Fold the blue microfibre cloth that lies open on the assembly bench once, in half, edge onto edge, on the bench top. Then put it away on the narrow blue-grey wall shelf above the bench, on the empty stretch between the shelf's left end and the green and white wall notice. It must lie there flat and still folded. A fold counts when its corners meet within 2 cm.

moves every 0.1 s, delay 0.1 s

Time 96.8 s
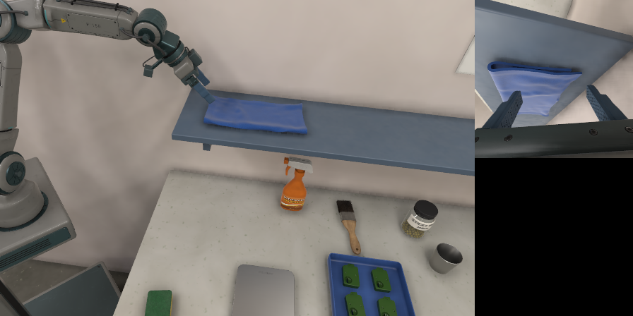C542 R488627458561579510480503598093e364582453

R517520505
R515522506
R507517502
R500510499
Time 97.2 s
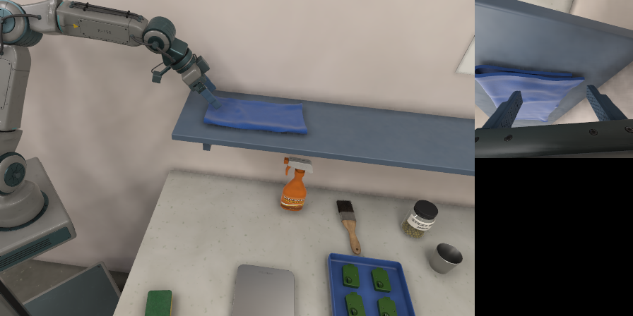C542 R493634460561579508481504598093e369585456

R499506500
R500504501
R500503500
R500503500
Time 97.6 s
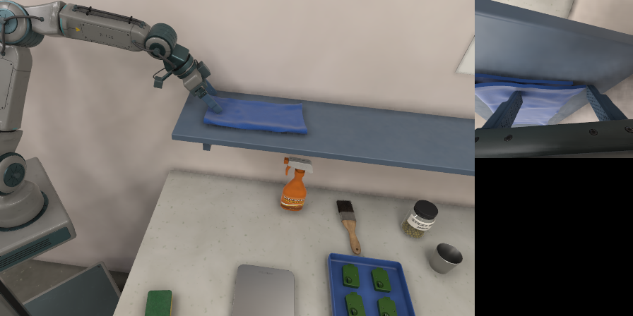C542 R493637460561579508481504598093e370586457

hold
hold
R500503500501500500494
R500503500501500501490
R500503499
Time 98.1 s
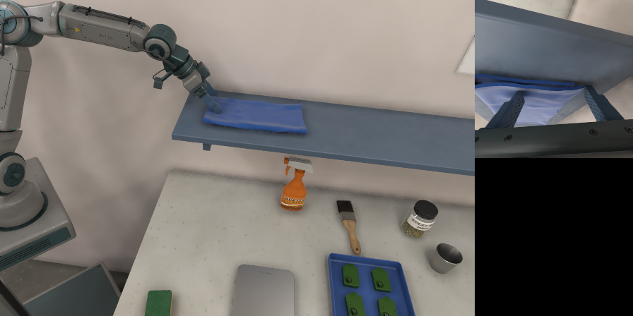C542 R493637460562578509481504598083e370585457

R501503499501500501490
hold
R500503500501500501503
hold
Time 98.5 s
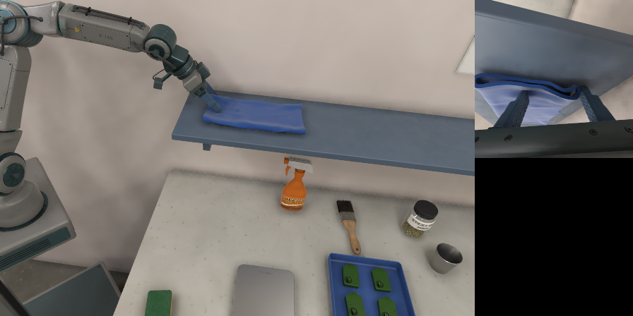C542 R493637459561579509481504598073e370585456

hold
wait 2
R500501500496500500500
R500499500493500499503
R500498502494501499500
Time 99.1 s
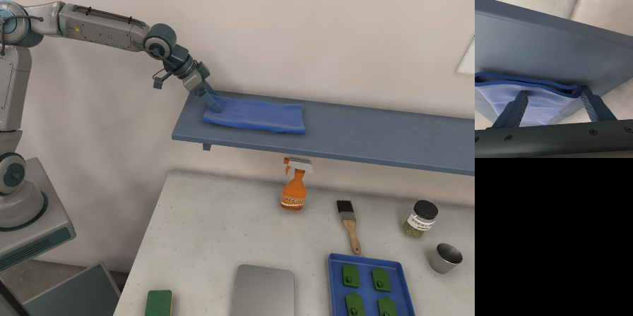C542 R493637459562579506481508598077e370586457

R500499504497501500506
R500499505
R500499505500500500503
R500493504
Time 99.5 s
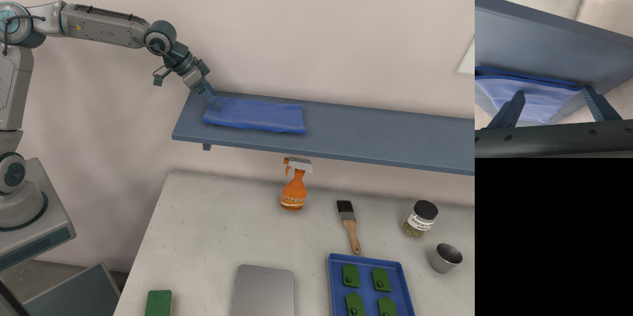C542 R493636461562579502482511598088e369587460

R498487502500500500503
R491480498502499500500
R484475496504498501503
R477470492506498501500
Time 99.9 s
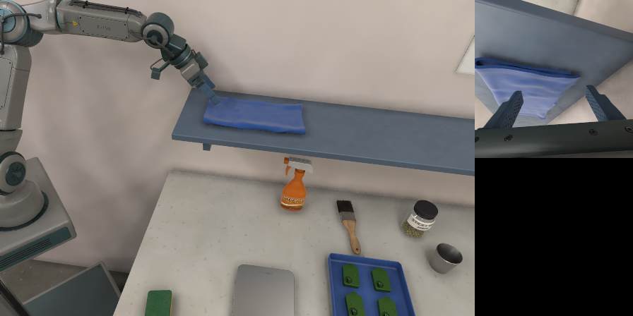C542 R491630461562579504481510598094e367586459

R475471492506498502500
R482482495504498501500
hold
hold
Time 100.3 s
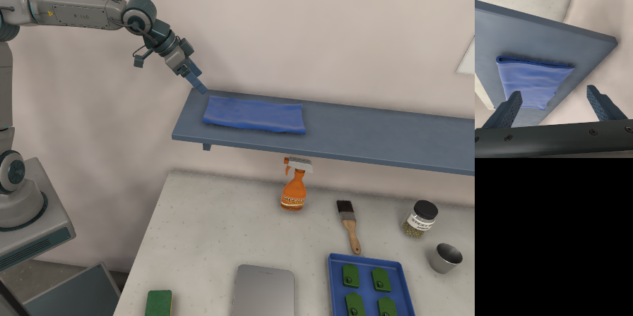C542 R482620459561579512478503597094e360580450

hold
R490487495500499501506
R480474490501497502511e486495492
R474467488501496502500e482494490
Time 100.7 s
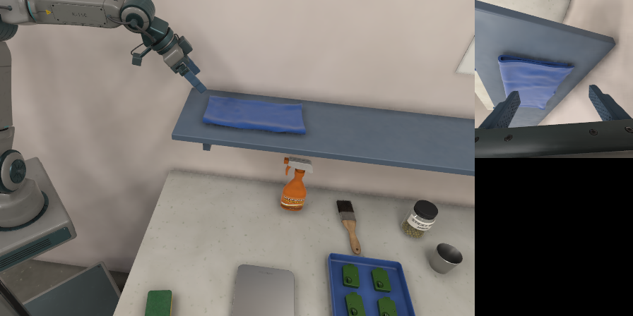C542 R480617458560579512477503597105e358579449

R474469489501496502505
R475470489501496502500
R476471488501496502500
R484481493
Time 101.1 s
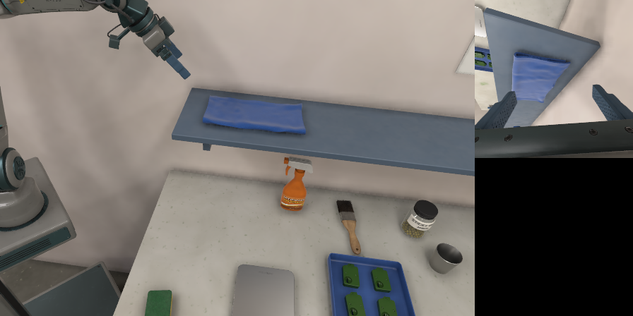C542 R470604453557580517471500596110e351576443

hold
hold
R501500500500500501500
hold
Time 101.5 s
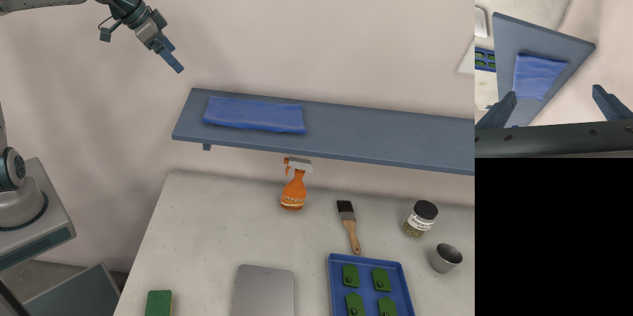C542 R467601452556581518470500595110e349576441

hold
hold
hold
hold
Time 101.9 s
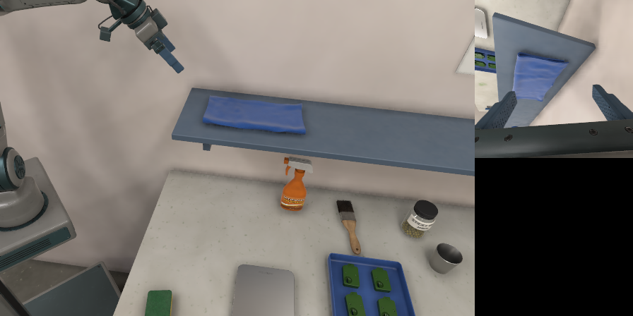C542 R467601452556581518470500595110e349576441

hold
hold
hold
hold
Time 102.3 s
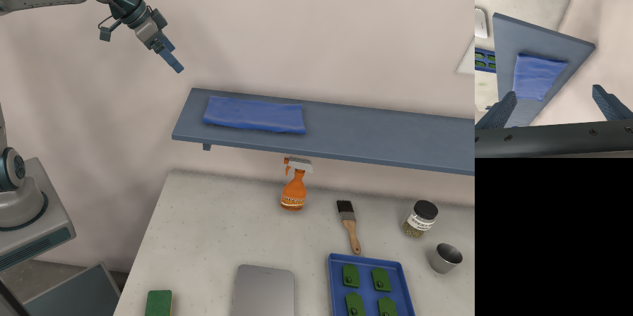C542 R467601452556581518470500595110e349576441

hold
hold
hold
hold
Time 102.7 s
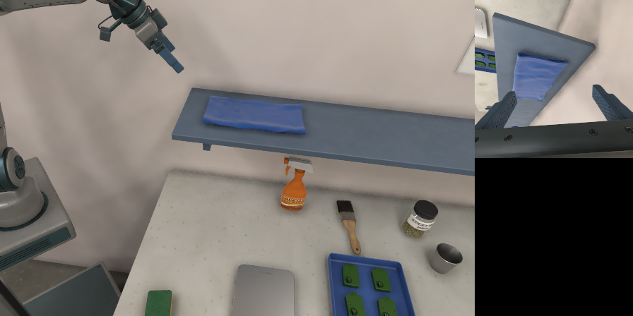C542 R467601452556581518470500595110e349576441

done
